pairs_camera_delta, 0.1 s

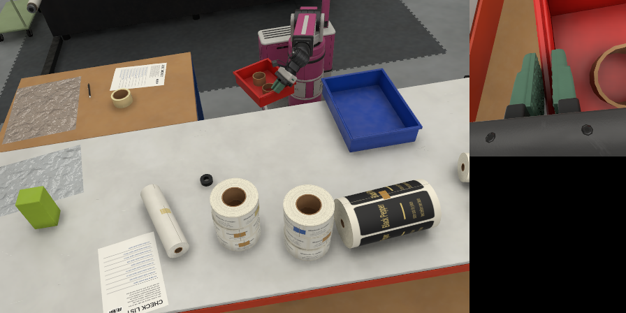R 202 -330 1990, -60 75 29, -47 -62 63, 12. Camera 1772, -10 -68 -73

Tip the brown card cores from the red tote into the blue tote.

position x=+24 y=-28 z=-43 rotation rx=-0.5 ry=-3.6 rz=-2.8 grip=-12
